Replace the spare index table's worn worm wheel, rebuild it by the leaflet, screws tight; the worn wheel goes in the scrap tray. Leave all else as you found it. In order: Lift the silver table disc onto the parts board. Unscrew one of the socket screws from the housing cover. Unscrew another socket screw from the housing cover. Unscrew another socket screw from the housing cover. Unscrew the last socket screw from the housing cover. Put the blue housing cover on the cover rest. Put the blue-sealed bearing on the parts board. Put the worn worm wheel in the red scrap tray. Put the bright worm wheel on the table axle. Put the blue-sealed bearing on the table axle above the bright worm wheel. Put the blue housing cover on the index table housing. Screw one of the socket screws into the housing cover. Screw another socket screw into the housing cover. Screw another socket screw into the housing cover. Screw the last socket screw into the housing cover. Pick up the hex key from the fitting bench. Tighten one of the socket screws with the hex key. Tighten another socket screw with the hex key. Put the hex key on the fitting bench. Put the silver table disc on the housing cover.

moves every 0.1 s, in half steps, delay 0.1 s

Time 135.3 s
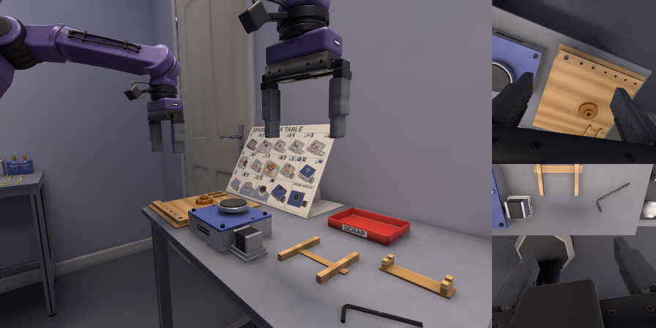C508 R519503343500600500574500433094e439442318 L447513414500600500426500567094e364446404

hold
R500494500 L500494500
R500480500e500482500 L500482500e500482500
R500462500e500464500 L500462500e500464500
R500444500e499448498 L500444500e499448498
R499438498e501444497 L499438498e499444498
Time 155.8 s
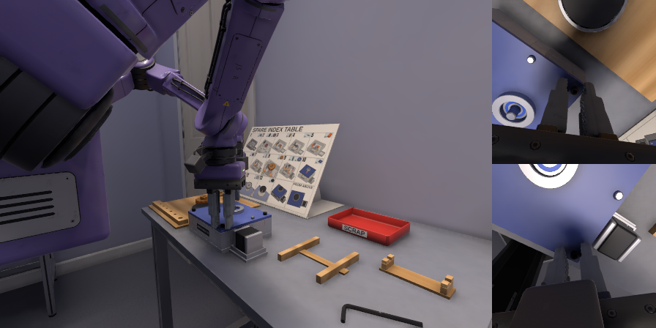C508 R485549376500600500595500469018e508441315 L488548421500600500554500584018e419453448

R500498500500652500500 L501500502500650500500
R500500500500650500500e425456530 L500500500500650500500e492554536
R500500500500650500500 L500500500499650498500
R500500500500650500500e422466532 L500500500499650498500e491556530
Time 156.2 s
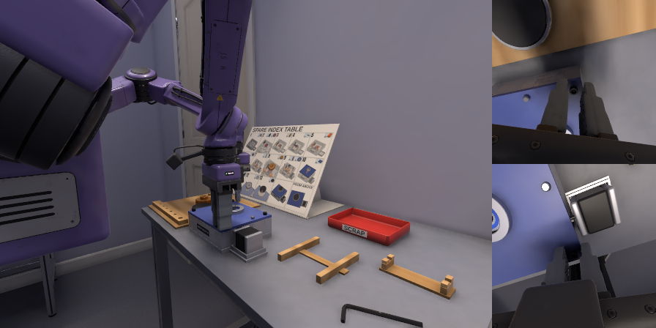C508 R485549376500600500536500407018e495432320 L488548421499600500599501512018e418462454

R500498500500650500500 L500500500499650498500
R500500500500650500500e423478529 L500500500500650500500e495552521
R500500500499650498500 L500502500502650499500
R500500500499650498500e427488529 L500502500500650500500e495550516
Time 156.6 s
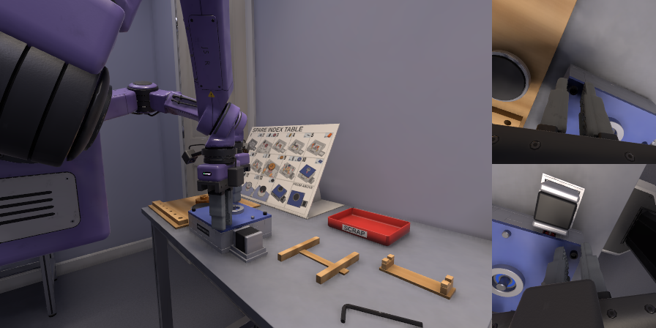C508 R485549376500600500450500413018e482427325 L488548421500600500572500431018e416471459

R500498500499650498500 L500500500500652500500
R500500500502650499500 L500500500500652500500e494550514
R500500500502634499482 L500500500499634498482
R502500499502552499500 L500500500500552500500
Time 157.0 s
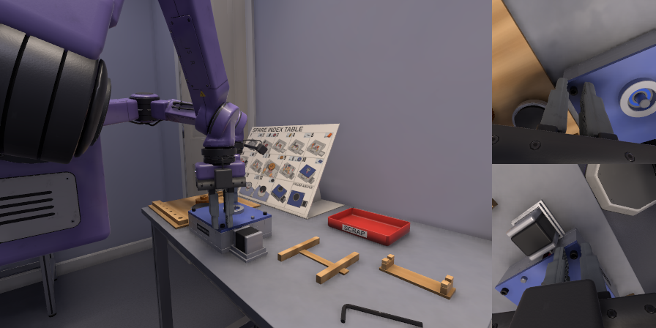C508 R485549376500600500401500484018e469425330 L488548421500600500492500400016e416479461

R500500500500456500500 L500500500500458500500e501488497
R500500500500384500500 L500500500500386500500
R500500500498356501500e574506468 L500500500500356500500e502458490
R500500500498348501500 L500500500500348500500
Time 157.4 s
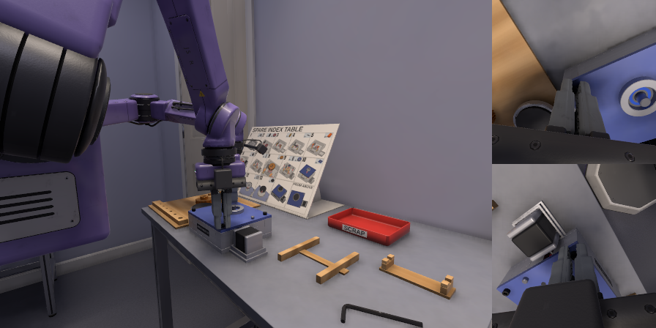C508 R485549376501600500406501465009e468425330 L488548421500600500512500401008e416479462

R500500500499346503500 L500500500500348500500e505452484
R498500501499348503500 L499500498501348502500
R498500501499348503500e588524466 L499500498501350502500e508452480
R498500501499348503500 L499500498501350502500
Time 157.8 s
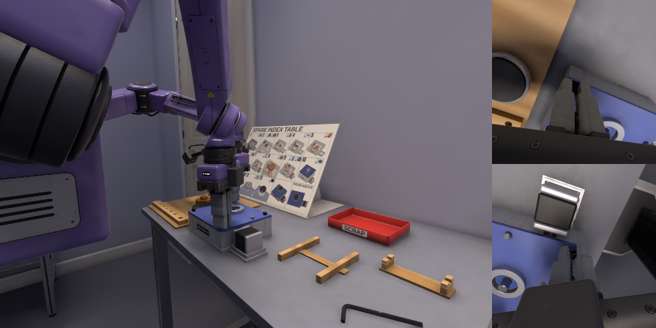C508 R485549376501600499469500405009e481427325 L488548421500600500585500447008e416471459

R498500501499348503500 L499500498500350500500e508454476
R497500499499348503500 L499500498500350500500
R497500499501348502500e587550464 L499500498500350500500
R497500499499348503500 L501500497500348500500
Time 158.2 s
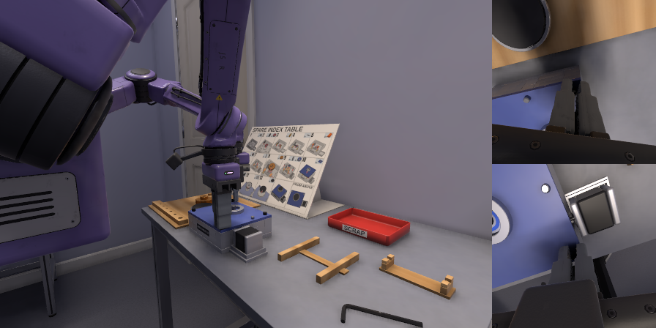C508 R485549376501600499554499416009e495432320 L488548421500600500595500532007e417462455

R499500498499348503500 L501500497500348500500e510450459
R499500498499348503500 L502500499500348500500
R499500498499348503500e567564469 L502502499500350500500
R499500498501348502500 L502502499500350500500
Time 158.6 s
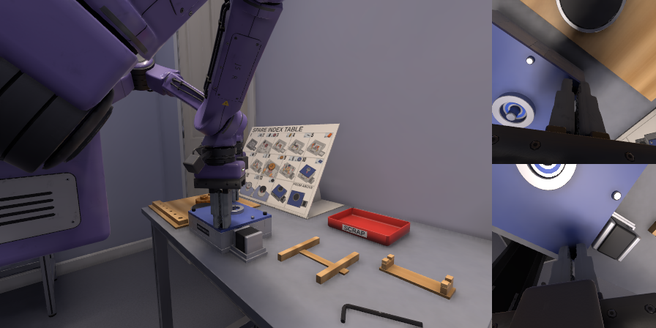C508 R485549376501600500599499488009e508441315 L488548421500600500535500594007e419453448

R499500498501348502500e555564476 L502502499500350500500e513452443
R499500498500348500500 L502502499500348500500
R499500498498348501500e543562482 L500502500500350500500e514460436
R502500499498348501500 L500502500500350500500
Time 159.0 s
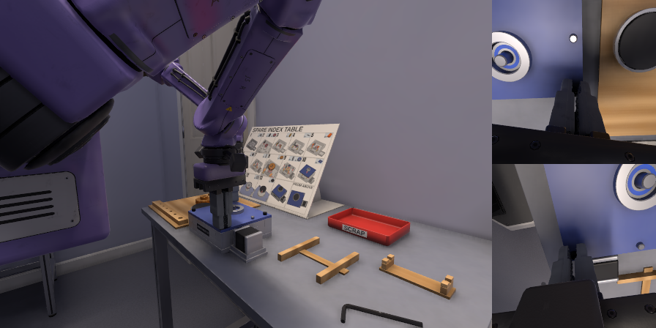C508 R485549376500600500572500570009e517451311 L488548421500600499450500586007e421445438

R502500499498350501500e534562482 L500502500502350499500e516468426
R502500499500350500500 L500502500503350501500
R502500499500348500500e525556487 L500502500501350502500
R502500499500348500500 L500502500501350502500
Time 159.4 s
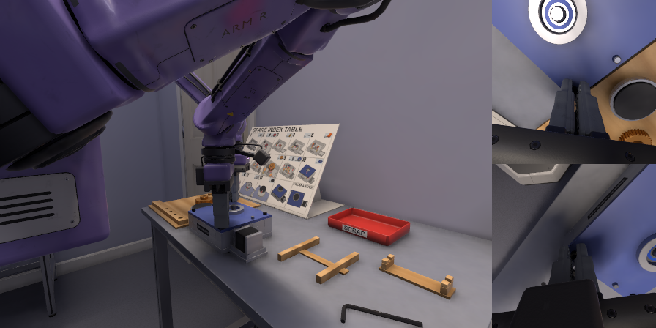C508 R485548376500600500492501600009e522461308 L488548421500600500401500516007e424439426

R500500500500356500500 L500502500501358502500
R500500500500398500500e514536493 L500502500503398501500e512492449
L500502500502446499500
hold
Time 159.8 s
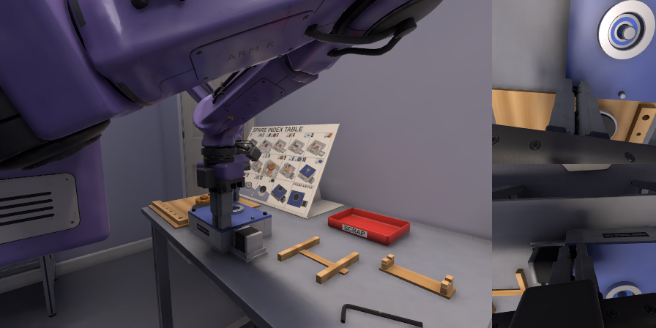C508 R485548376501600500426501567008e525468307 L488548421500600500417500444007e426436414

hold
hold
R500500500500548500510 L500502500500550500510
R500500500500598500500 L500502500500600500500
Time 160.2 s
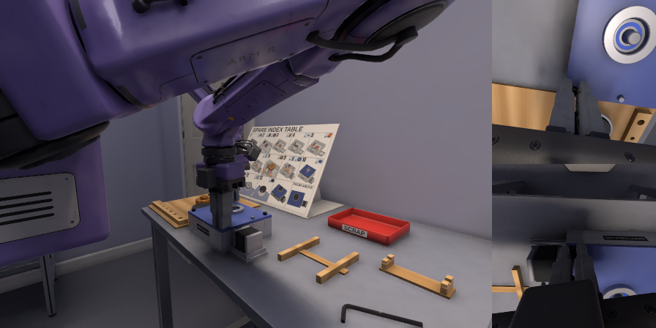C508 R485548376500600500424501565011e526470307 L488548421500600500419500441008e426436414

R501500502500638500500e483454507 L500502500500638500500
R501500502500648500500 L498500501500650500500
R500500500500650500500e480452508 L498498501500652500500e484524578
R500498500500650500500 L500498500500650500500
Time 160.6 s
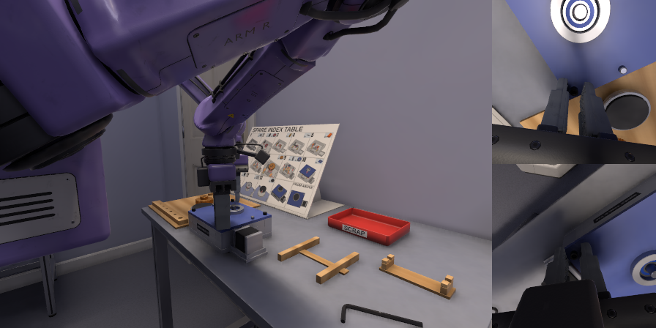C508 R485549376500600500490500599018e524463308 L488549421500600500401500514017e425438422

R499500498500650500500e472448512 L500498500500650500500e484534578
R500500500500652500500 L500500500500650500500
R500500500500652500500e464446514 L500500500500650500500
R500498500500652500500 L500500500500650500500
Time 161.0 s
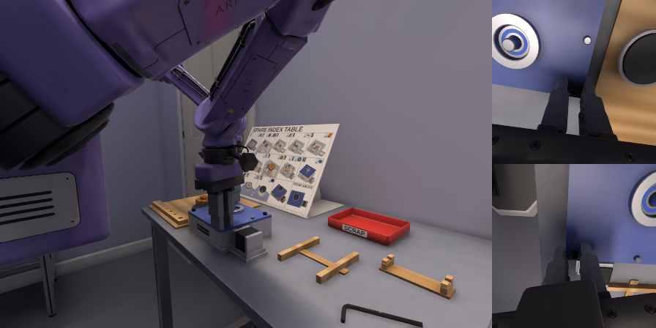C508 R485549376500600500571500571018e519454310 L488548421500600500449500586017e422443435

R500498500500650500500e454444520 L500500500500650500500e485552562
R500500500500650500500 L500500500500650500500
R500500500500650500500e445444524 L501500502500650500500
R500500500500650500500 L501500502499650498500
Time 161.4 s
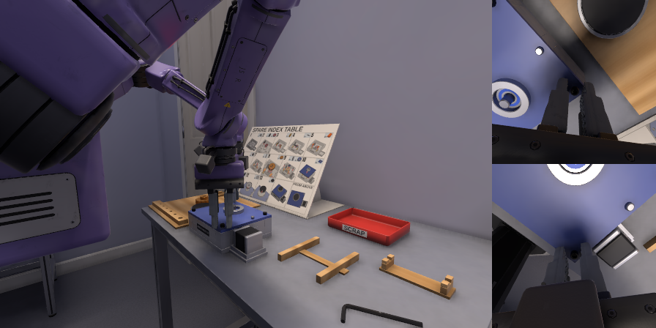C508 R485549376500600500600500490018e511444313 L488548421500600500534500594017e419451446

R500498500500650500500e433446528 L500500500499650498500e489556544
R500498500500650500500 L500500500499650498500
R500498500500650500500e424454531 L500500500502650499500e492556536
R500500500500650500500 L500500500502650499500
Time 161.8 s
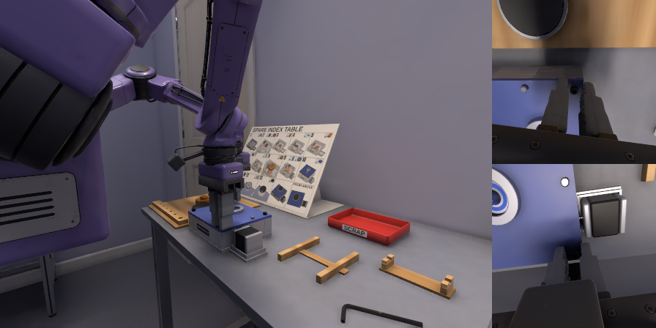C508 R485548376500600500555500417018e500434318 L488548421500600499594500534017e418460454

R500500500500650500500e422466532 L500502500502650499500
R500500500500650500500 L500502500500650500500
R500500500500650500500 L500500500500650500500e493552522
R500500500500650500500 L500500500500652500500
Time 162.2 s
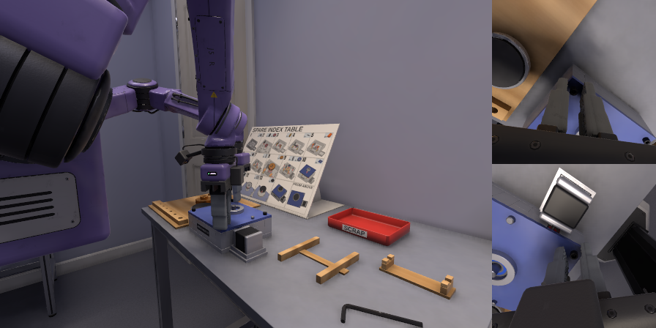C508 R485548376500600500470500404018e486428323 L488548421500600500586500449017e417469458

R502500499500650500500e427486529 L500500500500652500500e493552517
R500498500500650500500 L500500500500652500500
R500500500500650500500e431494527 L500500500500650500500e496550513
R500500500499634498482 L500500500500634500482
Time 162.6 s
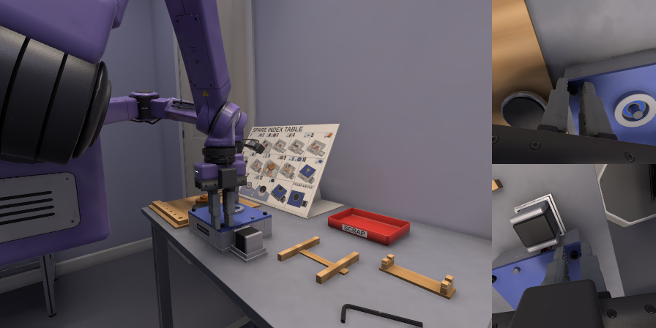C508 R485548376500600500407500463018e473425328 L488548421500600500514500401017e416477461

R500500500499552498500 L500500500500552500500
R500500500500456500500e522500491 L499500498499458498500e499488498
R500500500500384500500 L500502500500384500500
R500500500501356502500 L500502500500356500500e502458490
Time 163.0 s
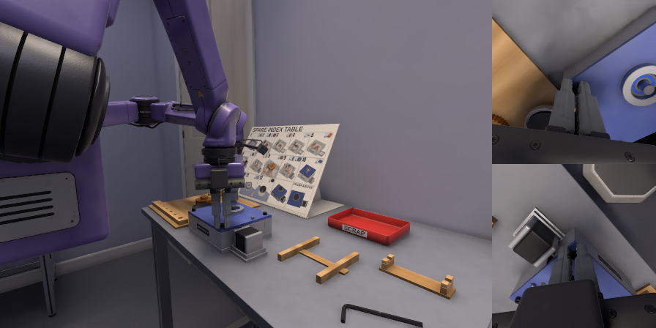C508 R485548376500600499401500485009e466425331 L488548421500600500491500400008e416481462

R500500500501348502500 L500502500500350500500
R500500500501348502500e584514466 L500500500500348500500e504456487
R500500500499348503500 L500500500500348500500
R500500500499348503500e590524465 L500500500500348500500
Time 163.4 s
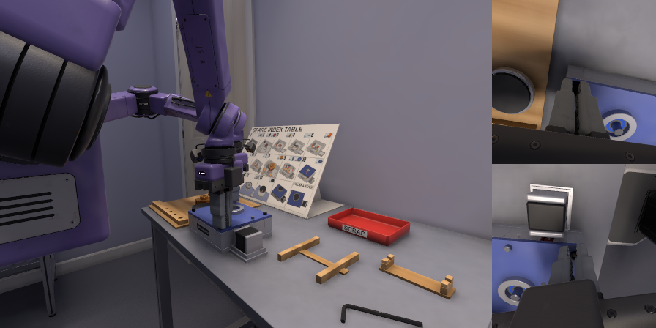C508 R485548376501600500449500414009e478426326 L488548421500600500571500430007e416473460

R498500501499348503500 L500502500500350500500
R498500501501350502500e590538465 L500502500500350500500e508452476
R497500499501350502500 L500502500499350503500
R499500498501350502500e587550464 L500502500498348501500
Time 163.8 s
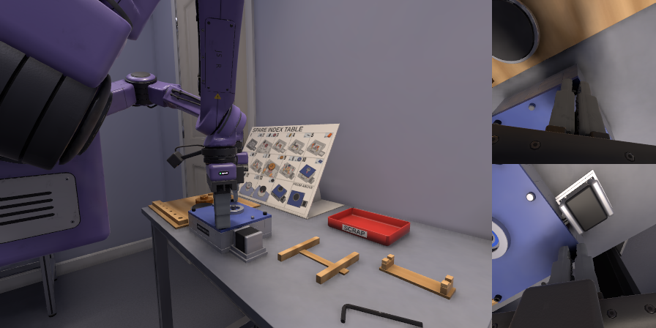C508 R485548376501600500534500406009e492430321 L488548421501600500599499510007e417465456

R499500498498348501500e584556466 L500502500500348500500
R499500498498350501500 L500502500500350500500
R499500498498350501500e570564470 L500502500501350502500e513450455
R499500498498350501500 L500502500501350502500
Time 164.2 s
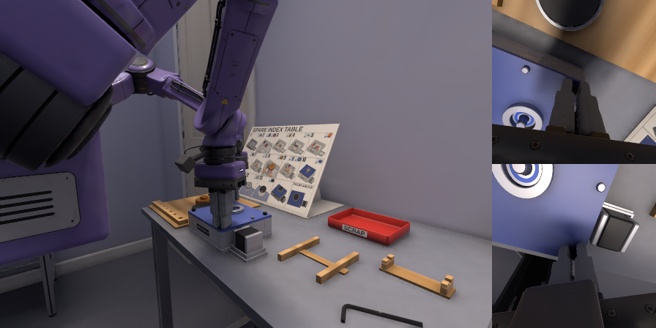C508 R485548376501600500594499467009e506439316 L488548421500600500555500584007e418456450

R499500498498348501500e557564475 L500502500501348502500e514452445
R499500498498348501500 L500502500500348500500
R499500498498350501500e545562479 L500502500500350500500e515456438
R501500497498350501500 L500502500500350500500
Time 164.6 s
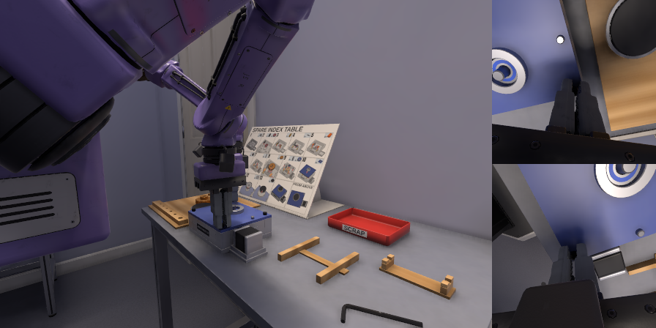C508 R485548376501600500585500553009e515449312 L488548421500600500470500595007e420447441

R502500499498350501500e537560481 L500502500501350502500e516462431
R502500499500348500500 L500502500501350502500
R502500499501348502500e527556486 L500502500501350502500
R502500499500350500500e525554487 L500502500501350502500
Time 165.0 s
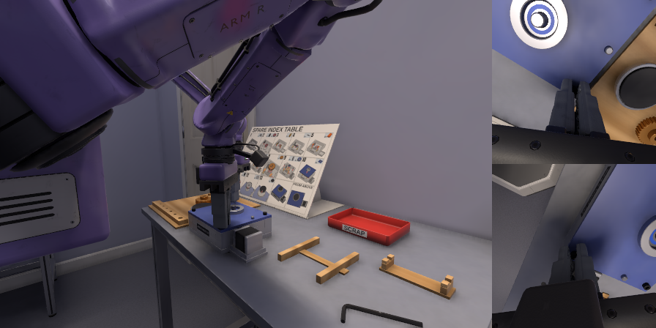C508 R485548376500600500513500599009e522459309 L488548421500600499407500537007e423440430

R500500500500350500500 L500502500503348501500
R500500500500366500500 L500502500503366501500e514486432
R500500500500448500500 L500502500502448499500
R500500500500542500510e496490502 L500502500500544500510
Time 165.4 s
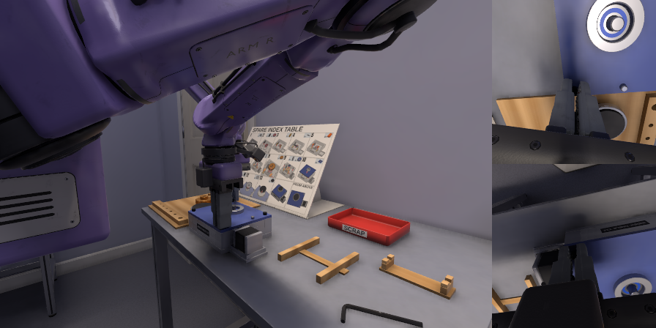C508 R485548376500600500436500576009e525467307 L488548421500600500410500456007e426436417

R500500500500614500500 L500502500500616500500
R500500500500644500500 L500502500500644500500
R500500500500650500500e478448509 L502500499500650500500e483524576
R500498500500652500500 L499498498500650500500
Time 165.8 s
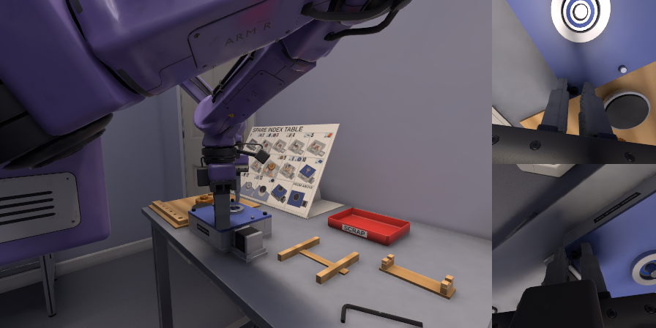C508 R485548376500600500489500599019e524463308 L488548421500600500401500514017e425438423

R500498500500652500500e472450512 L500498500500650500500
R500500500500652500500 L501500502500650500500
R500500500500650500500e465446516 L500500500500650500500e484544569
R500500500500650500500 L500500500500650500500
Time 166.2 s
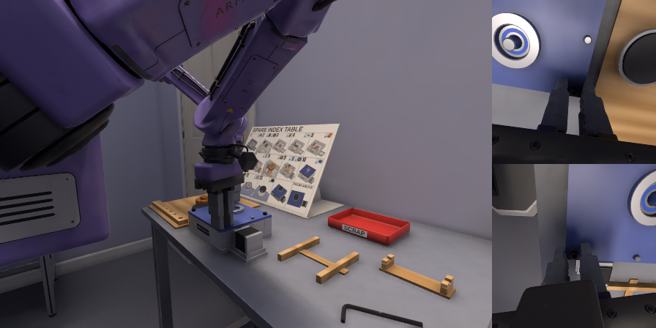C508 R485548376500600500571500571019e519454310 L488548421500600500448500586017e422443436

R500498500500650500500e456444519 L500500500500650500500
R500500500500652500500 L500500500500650500500
R500500500500650500500e444444522 L500500500500650500500e487556554
R500500500500650500500 L500500500500650500500
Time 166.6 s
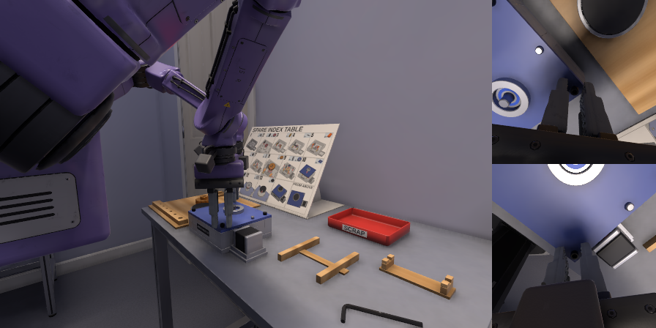C508 R485548376500600500600500490019e511444313 L488548421500600500534500594017e419451446

R500498500500650500500e435446527 L500500500500650500500
R500498500500650500500 L500500500500650500500
R500500500500650500500e425452530 L500500500500652500500e491554534
R500500500500650500500 L500500500500652500500
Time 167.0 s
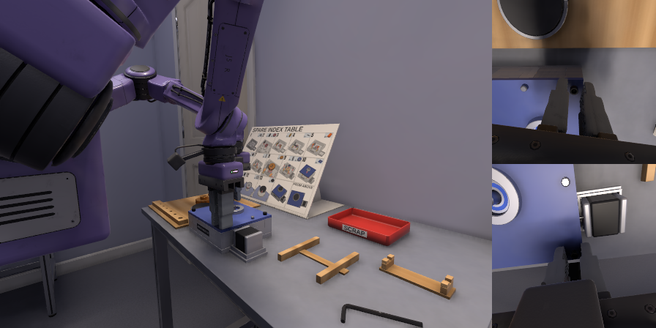C508 R485548376500600500555500417019e500435318 L488548421500600500594500534017e418460453

R500500500500652500500e421464530 L500500500499650498500e491556530
R500500500500652500500 L500500500499650498500
R502500499500650500500 L498502501500650500500e493552522
R502500499500650500500 L500500500500650500500
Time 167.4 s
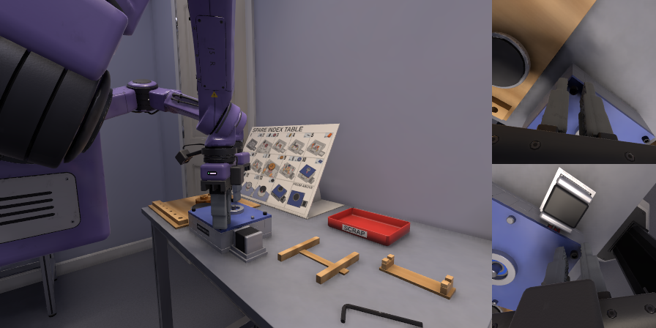C508 R485548376500600499470499405019e486428323 L488548421500600500586500448017e416469458

R502498499501650497500e424486528 L500500500500650500500e495550516
R500500500501650497500 L500500500500650500500
R500500500500648500500 L500500500500652500500e497548511
R500500500500640500500 L500500500500644500500
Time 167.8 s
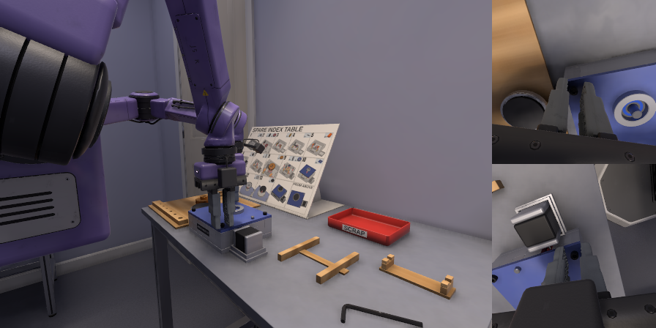C508 R485548376500600500407500463019e473425328 L488548421500600500514500401017e416477461

R500500500500600500500 L500500500499602498500
R500498500500554500500
L500502500500518500500
R500500500
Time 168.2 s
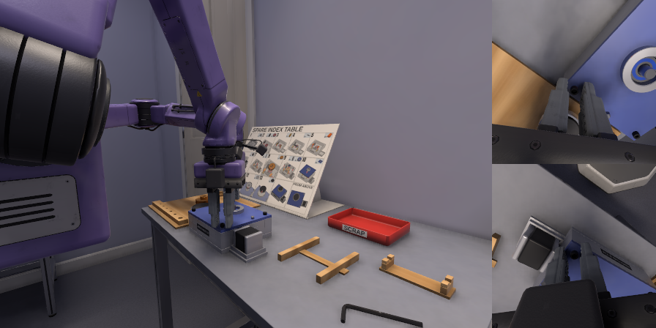C508 R485548376500600500402500517019e464425331 L488548421500600500460500408017e415483462

L502500499500500500500
hold
R500500500500472500482 L499498498500472500482
R499500498500426500500 L499500498500426500500e503480496
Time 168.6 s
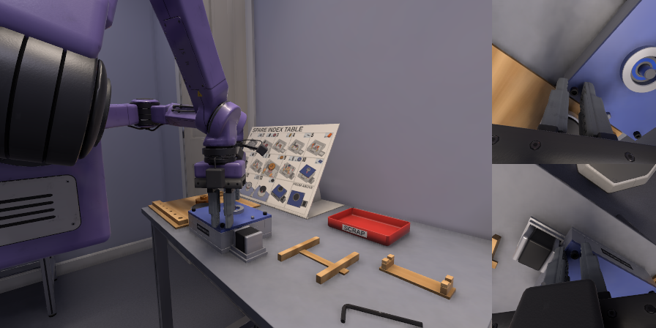C508 R485548376500600500402500517018e464425331 L488548421500600500459500409013e415483462

R499500498500382500500 L500500500500382500500
R499500498500358500500 L500500500500358500500e503462492
R500500500500350500500 L500500500500350500500
R500500500500350500500e578510468 L500500500501350502500e504456487
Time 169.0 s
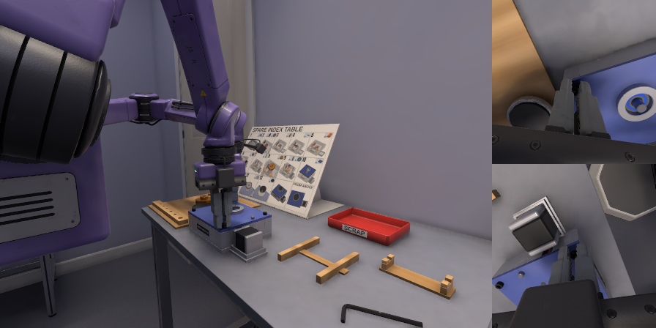C508 R485548376501600500411500454009e471425329 L488548421500600500523500403008e415478461

R500500500499350503500 L499500498501350502500
R500500500499350503500 L499500498501350502500e505456484
R500500500499350503500 L499500498500350500500
R500500500501350502500e587534464 L499500498500348500500
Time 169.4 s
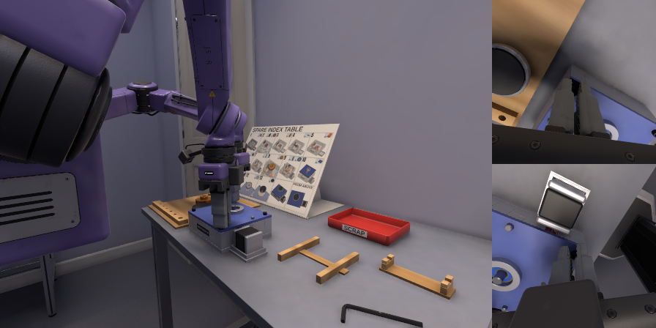C508 R485548376501600500480500402009e484427324 L488548421500600500590500456008e416470459

R500500500501350502500 L499500498500348500500
R500500500501350502500e587548464 L499500498498348501500e508448469
R499500498498350501500 L499500498498350501500
R499500498500350500500e578558468 L500500500498350501500e510450463
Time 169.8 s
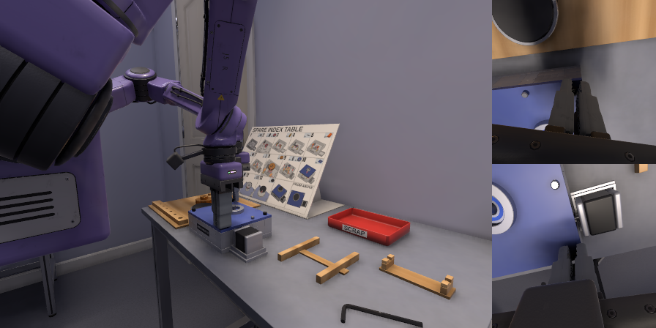C508 R485548376500600500563500423009e498433318 L488548421500600500590500543008e417462454

R499500498500350500500 L500500500501350502500
R499500498498350501500e568564471 L500500500501350502500e513450455
R499500498498350501500 L500500500501350502500
R499500498498350501500 L500500500500350500500e511454447
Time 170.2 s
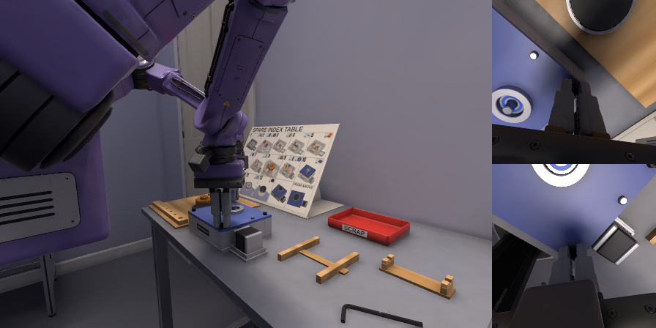C508 R485548376501600500600499500009e510443314 L488548421500600500525500597008e419453447

R500500500498350501500 L500500500500348500500
R500500500500350500500e542562481 L500500500500348500500e514456436
R500500500500350500500 L500500500501350502500
R500500500501350502500e536560483 L500500500501350502500e516462431
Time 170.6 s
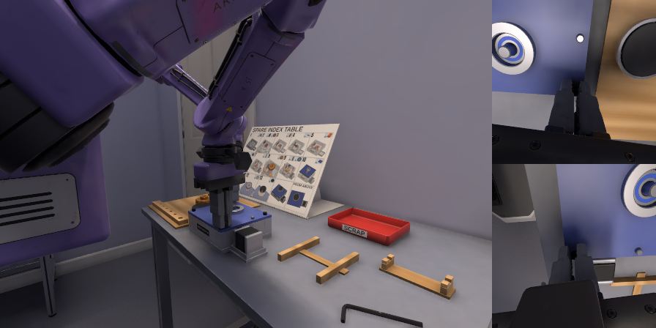C508 R485548376501600500563500577009e518453310 L488548421500600499440501580008e421445438

R500500500501350502500 L500500500501350502500
R500500500500350500500e527556486 L500500500503350501500e516472426
R500500500500350500500 L500500500503350501500
R500500500500348500500 L500500500503350501500
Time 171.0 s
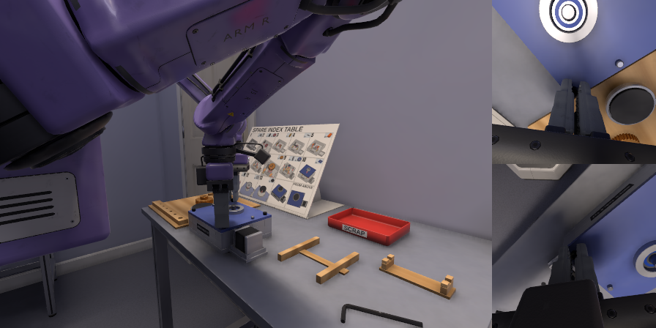C508 R485548376500600500481500598009e523462308 L488548421500600499400500505008e424439426

R500500500500402500500e512534494 L500500500502402499500
R500500500500496500500 L500500500502496499500
R500500500500584500510 L500500500500584500510e490508546
R500500500500632500500e483456507 L500500500500634500500
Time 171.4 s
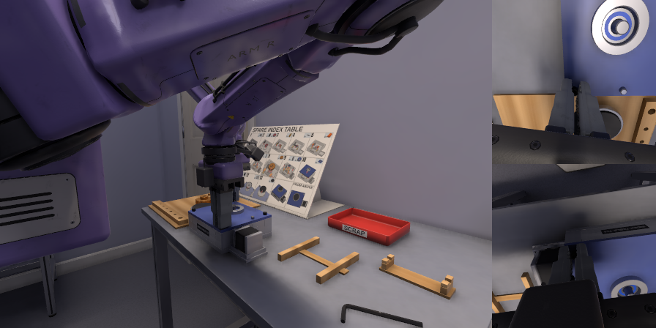C508 R485548376500600500442500581010e525468307 L488548421500600500407500463008e426436416

R500500500500648500500 L500500500500650500500
R500500500500652500500e476450510 L500500500500652500500
R499498498500652500500 L500498500500650500500
R499498498500652500500e471446513 L500498500500650500500e484540578
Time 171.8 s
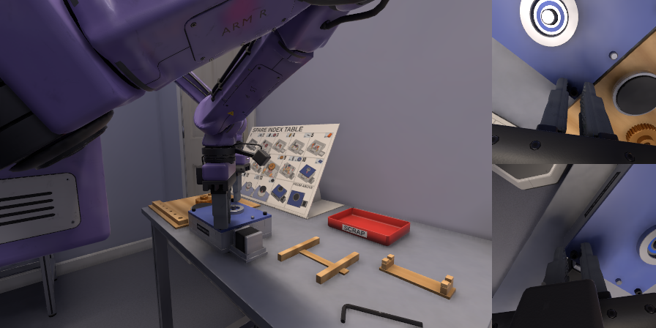C508 R485548376500600500523500597019e522460308 L488548421500600500411500546018e423440428

R500500500500650500500 L501500502500650500500
R500500500500650500500e464446517 L501500502500650500500
R500500500500650500500 L501500502500650500500
R500498500500650500500e452442520 L500500500500650500500e486552559
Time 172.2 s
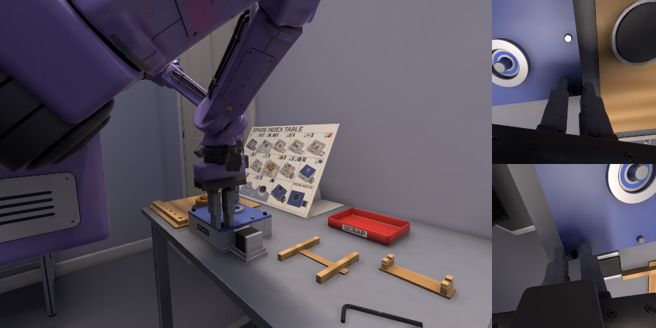C508 R485548376500600500590500544019e517451311 L488548421500600500479500598018e421446441

R500498500500652500500 L500500500500650500500
R500500500500652500500e441444526 L500500500500650500500
R500500500500652500500 L498500501500650500500
R500500500500650500500e432448526 L500500500500650500500e489556540
